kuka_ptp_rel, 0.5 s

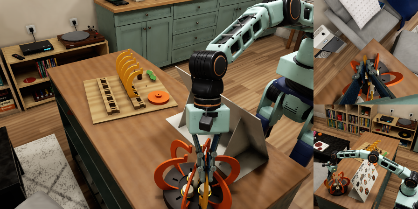R joints 2 68 24 40 -6 63 -52, 760 156 202, 16 31 -94, 87 -50 -2, 5. Torso joints 458. Base. Camera 1094 435 716, -44 -68 -58, -84 54 0

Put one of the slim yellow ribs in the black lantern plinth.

PTP_REL {A1 -1.05, A2 1.62, A3 -0.53, A4 -1.89, A5 -0.76, A6 0.70, A7 -0.58}
GRIP(0.0)
